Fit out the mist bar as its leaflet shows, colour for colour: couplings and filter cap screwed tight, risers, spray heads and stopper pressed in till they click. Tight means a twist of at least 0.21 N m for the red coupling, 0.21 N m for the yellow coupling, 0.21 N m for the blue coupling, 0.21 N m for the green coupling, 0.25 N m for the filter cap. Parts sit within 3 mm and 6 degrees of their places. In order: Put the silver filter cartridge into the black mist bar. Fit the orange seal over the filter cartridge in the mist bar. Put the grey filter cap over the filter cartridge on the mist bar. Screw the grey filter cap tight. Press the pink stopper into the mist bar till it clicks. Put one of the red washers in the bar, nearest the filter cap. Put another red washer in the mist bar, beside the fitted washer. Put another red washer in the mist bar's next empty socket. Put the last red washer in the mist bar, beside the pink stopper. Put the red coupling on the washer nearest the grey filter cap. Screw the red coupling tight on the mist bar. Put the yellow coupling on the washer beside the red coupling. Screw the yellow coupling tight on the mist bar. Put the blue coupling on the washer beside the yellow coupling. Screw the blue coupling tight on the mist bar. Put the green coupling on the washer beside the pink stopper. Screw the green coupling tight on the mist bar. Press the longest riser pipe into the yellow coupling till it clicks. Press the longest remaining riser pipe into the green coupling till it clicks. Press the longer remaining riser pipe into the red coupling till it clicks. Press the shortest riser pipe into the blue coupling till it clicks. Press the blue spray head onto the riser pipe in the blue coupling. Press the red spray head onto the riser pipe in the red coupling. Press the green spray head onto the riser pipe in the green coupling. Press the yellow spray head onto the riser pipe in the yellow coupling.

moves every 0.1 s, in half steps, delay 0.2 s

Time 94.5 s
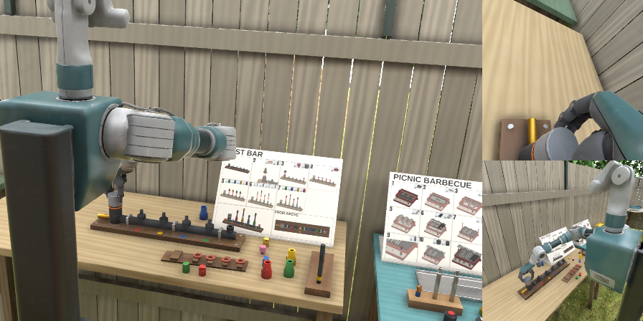C518 R400659633499600500432499573039t515517624i524572625m506572625r490543556l478542551e488593576

R499500497500538500500
R497500496499540497500
R497502496499540497500
R498502495501540498500
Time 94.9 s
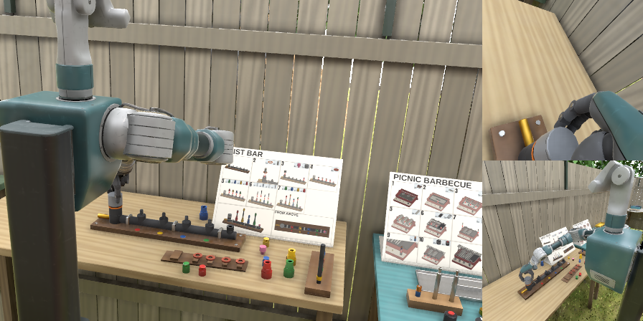C518 R400659633499600500455499589039t515518624i524572625m506572625r490543556l478542551e486596576

R498500495500540500500
R497502496498540499500
R497502496499538497500e469508509
R497500496499538497500
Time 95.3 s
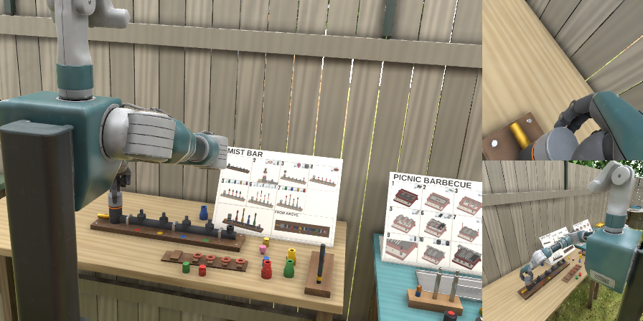C518 R400659634499600501482499598039t515518624i524572625m506573625r490543556l478542551e482600576

R497500496499540497500
R497500496498540499500
R497500496500538500500
R497500496500538500500
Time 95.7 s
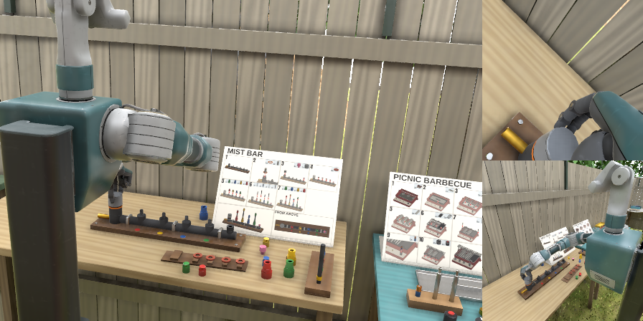C518 R400659634500600500509500600039t515518624i524572625m506572625r490543556l478542551e475602578

R497500496499540497500
R496500496499540497500e457504505
R496500496498540499500
R497500496498538499500
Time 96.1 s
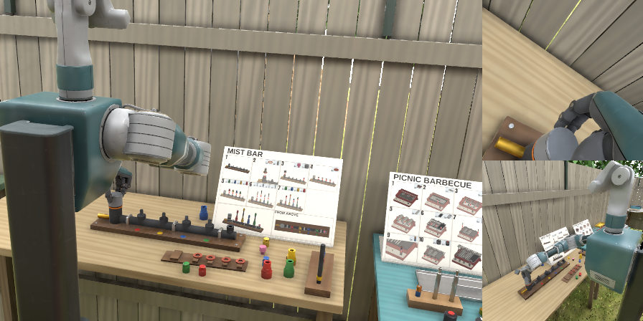C518 R400659634500600501536500593039t515518624i524572625m506572625r490543556l478542551e469604578

R496500496498538499500
R496500496500538500500
R496502496500536500500
R496502494498532499500e466494505
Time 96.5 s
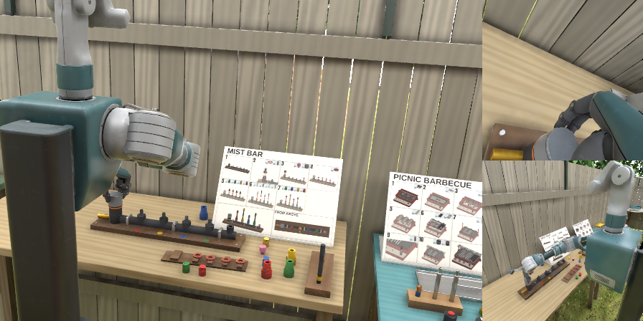C518 R400659634500600500561500579039t515518624i524572625m506573625r490543556l478542551e461606579

R496502496498524499500e473484509
R496502496498518499500e481484506
hold
hold
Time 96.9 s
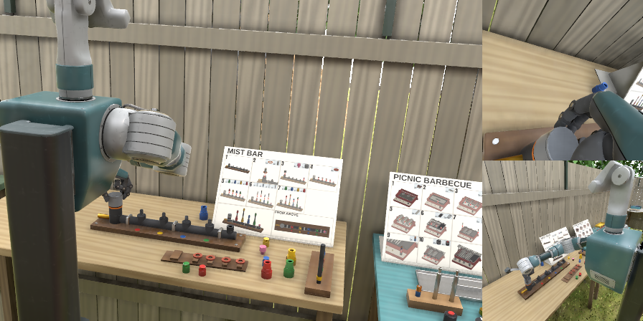C518 R400659634500600500577500564039t515518624i524572625m506573625r490543556l478542551e455605579

hold
Rt502511499i499493499m500493498
R496500496500500500500t500502500i500499500m500499500
Rt500499500i500501500m500501500
Rt500499500i500501500m500501500
Rt500498500i500502500m500502500
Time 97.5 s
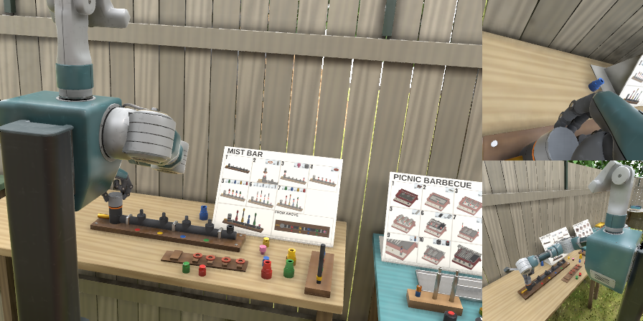C518 R400659634500600501580499560040t515517624i524572625m506573625r490543556l478542551e453604580

Rt500497500i500502500m500502500
Rt500493500i500508500m500507500r500498502l500499502
Rt500496500i499509500m500508500r500499504l501497503
Ri500506500m500506500r500498507l500498505
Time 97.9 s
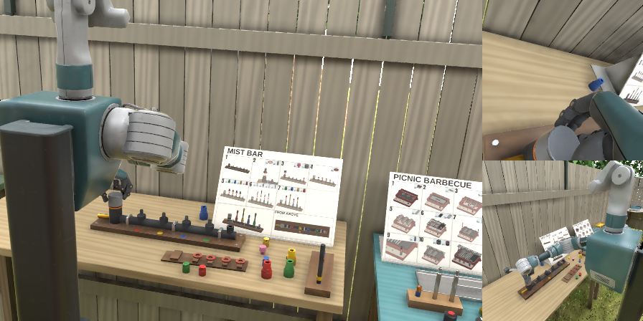C518 R400659633500600500580500560047t515515624i524576626m506577626r490543556l478542551e453604580

R501500498m500501500l500499503
Ri500499500r500500504l500500502
Rr500500502l501500502
Rr500500502
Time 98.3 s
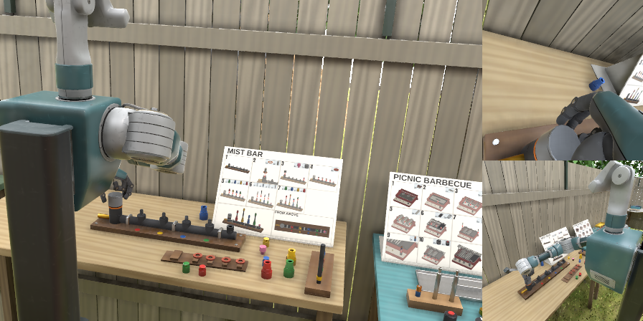C518 R400660633500600500580500560057t515511624i524583626m506583626r490541563l478539556e453604580

hold
Rr500500502l500500502
R499500497500496500500r500499501
R499500497500482500500r500499501
R501500498500464500500l500500501
R501500498500444500500
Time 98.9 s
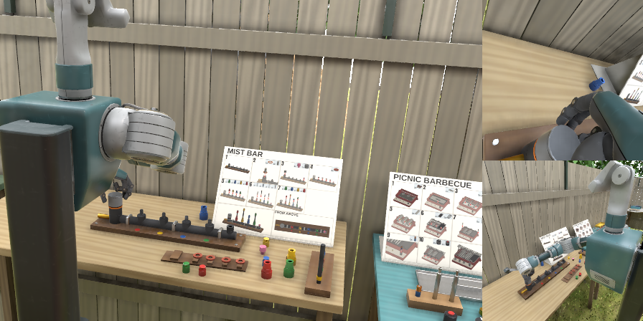C518 R400660633500600500579500561056t515511624i524582626m506582626r490541566l479539559e453604579

R501500498500428500500e571480502
R501498498500414500500e581472498
R501498498500408500500e586472494
R499498497499404502500e581472489
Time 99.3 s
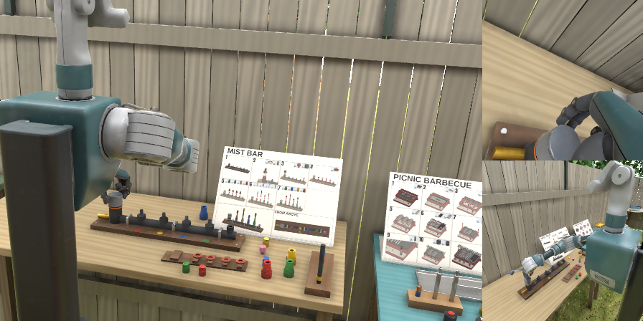C518 R400660633500600500552500586056t515511624i524582626m506582626r490540566l479539560e464602580

R499500497499404502500e573470488
R499498497499404502500e564466489
R499498497499408502500e548464493
R498498499499416502500e530462499
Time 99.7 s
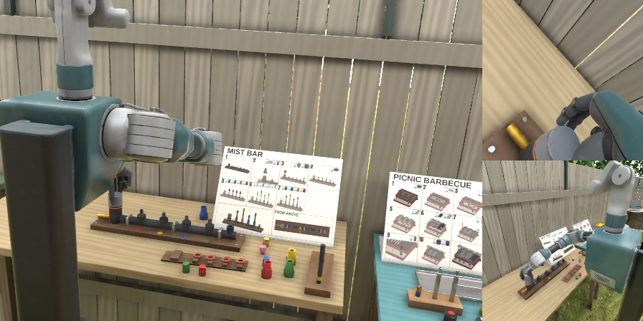C518 R400660633501600500487500599056t515511624i524582626m506582626r490540566l479539560e480596578

R497498501499422502500e513452506
R497500501501428503500e502460510
R499498502502436501500e497482505
R498498499500438500500
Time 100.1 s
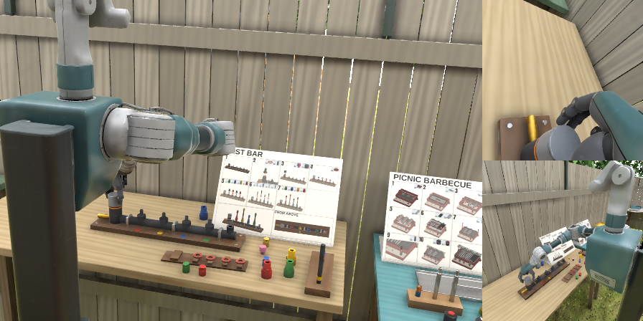C518 R400660633501600499432501573056t515511624i524582626m506582626r490540566l479539560e486588578

R496496500500434500500e485546495
R496500498500428500500e472568493
R497502496499422502500
R496500498499414502500
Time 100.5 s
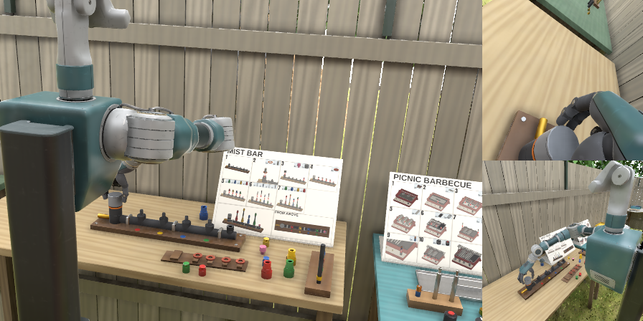C518 R400660633501600500406501535056t515511624i524582626m506582626r490540566l479539560e485589578

R496498498500412500500
R496500498500426500500
R496500498500448500500e436486517
R499500497501474498500e463484511
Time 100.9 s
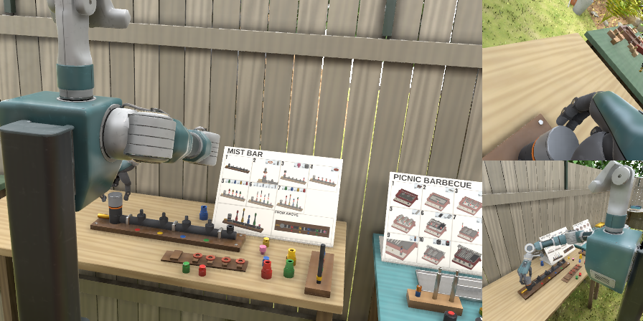C518 R400660633500600500403500477056t515511624i524582626m506582626r490540566l479539560e473597580

hold
hold
hold
hold
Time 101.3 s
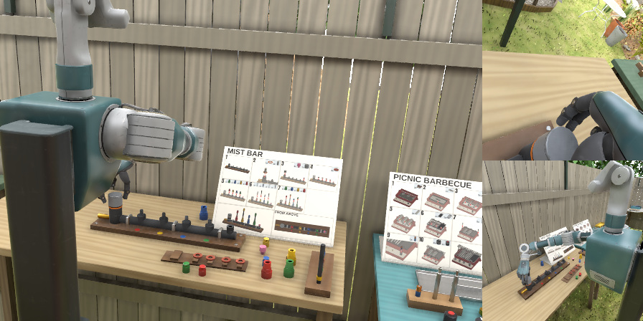C518 R400660633500600500411500455056t515511624i524582626m506582626r490540566l479539560e465595582

Rt500501500m500499500
Rt500505500i500495500m500495500
hold
R499498497t500505500i500495500m500495500
Rt500504500i500495500m500494500
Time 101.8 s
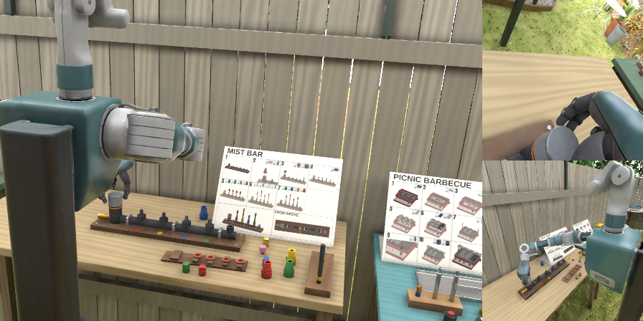C518 R400660633500600500411500455051t515514624i524580626m506580626r490540566l479539560e465595582

Rt500504500i500495500m500494500
Rt500499500i500494500m500494500
Rt500501500i500499500m500499499
Rt501509499i500497499m500496498r500500499l500500499
Rt501517497i499494498m500494497r500500497l500500497
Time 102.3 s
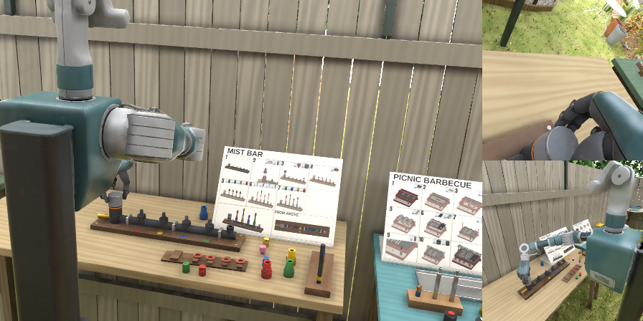C518 R400660633500600500411500455043t515516624i524574626m506574626r490540566l479539560e465595582

Rt502520496i499491498m500491497l501500497
Rr500500497
Ri499490499m500490498r500500497l501501497
hold
Rr500500497
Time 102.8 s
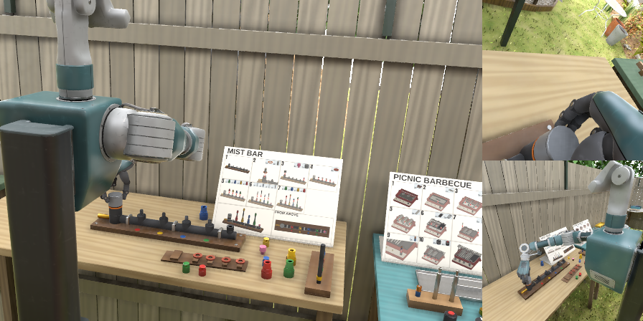C518 R400660633500600500411500455040t515518624i524574625m506574625r490540563l479539557e465595582

Rt501519496i499491498m500490497r500500497l500500498
R499498497500502500500
R499498497500508500500r500501497l500500498
R499498497500516500500
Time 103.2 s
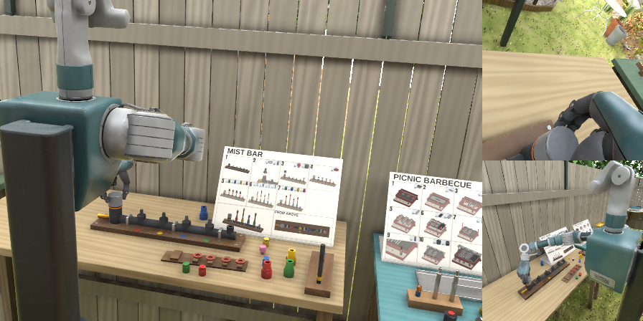C518 R400660633500600500411500455040t515518624i524573626m506573625r490540560l479540554e465595582

R499498497500524500500
R499498497500530500500r500501499l500501499
R498498499500536500500
R498500499503538499500
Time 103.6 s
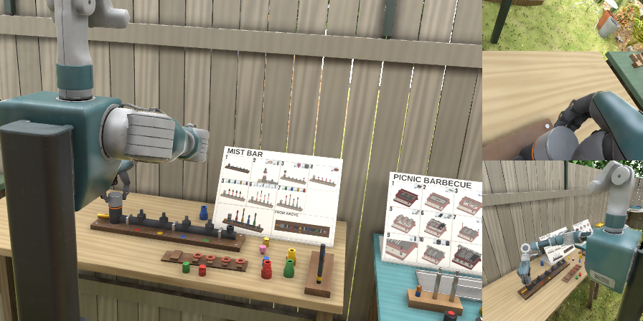C518 R400660633500600500407500464040t515518624i524573625m506573625r490541557l479540552e469595581

R499498497502538501500t502519496r499501499l500501499
R499498497500540500500e533490492
R498500499500540500500e530486495
R496500498500538500500
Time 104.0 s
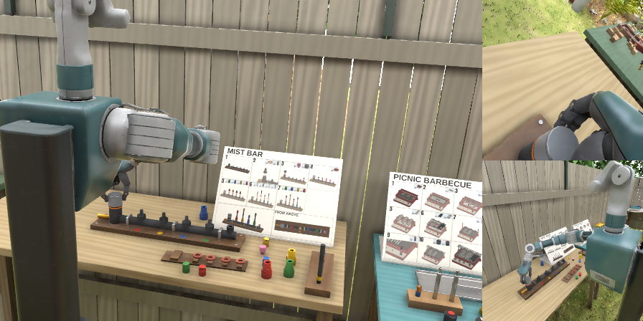C518 R400660633500600500401500490040t515518624i524573625m506573625r490542556l479541551e477596579

R497498496500538500500
R499500497500540500500
R497500496500540500500
R497498496500538500500
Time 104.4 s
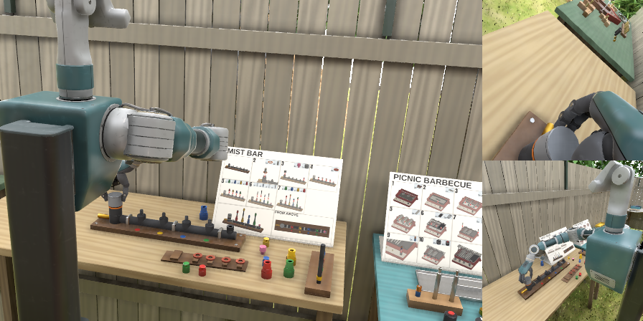C518 R400660633500600500402500518040t515518624i524573625m506573625r490542556l478542551e483593578

R496500498500538500500t503519496r500501500
R498500499500540500500e504472506
R497500496500540500500e502474505
R497500496501540498500e499488502
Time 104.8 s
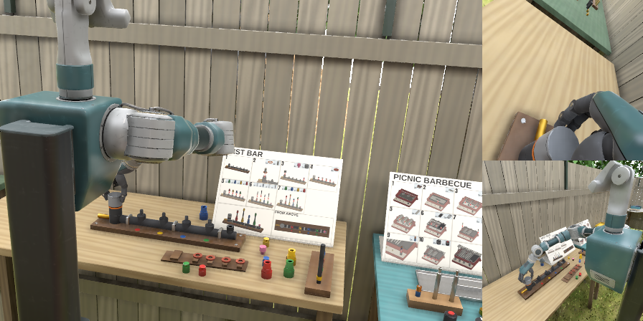C518 R400660633500600500410500544040t514518624i524573625m506573625r490542556l478542551e486589578

R497498496500540500500e498502499
R496500498500540500500
R496500498500540500500
R497500496498540499500
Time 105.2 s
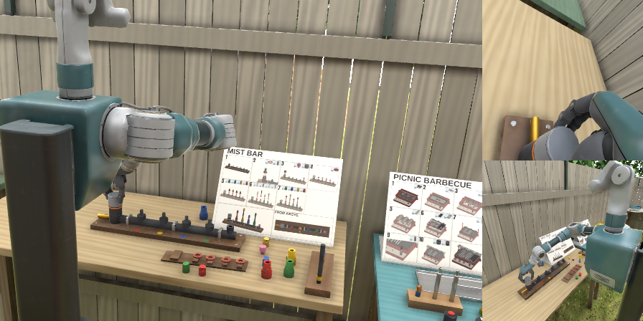C518 R400660633500600500426500567040t515518624i524573625m506573625r490543556l478542551e487585578

R496500498498540499500
R496500498500540500500
R497500496500540500500
R497500496500538500500e481512506
